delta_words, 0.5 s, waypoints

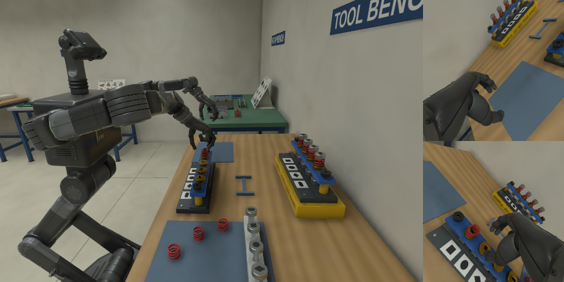R -54 357 908, 1 100 0, 97 -1 22, 45, tips 15 17 124, 24 76 125, 6 77 125, -10 40 65, -21 40 59. L -32 338 1278, 0 100 0, -93 1 37, 50, tips 15 -14 124, 24 -80 125, 6 -80 125, -10 -40 66, -21 -39 60. Base. Camera 1359, -1 35 94, 100 4 0

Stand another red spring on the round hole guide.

R left 31 down 19 near 192 tipaway 0 open 1t500501500i500499500m500500500r500500500l500499501 L right 0 tipaway 0 close 1t500500500m500500500l500500500
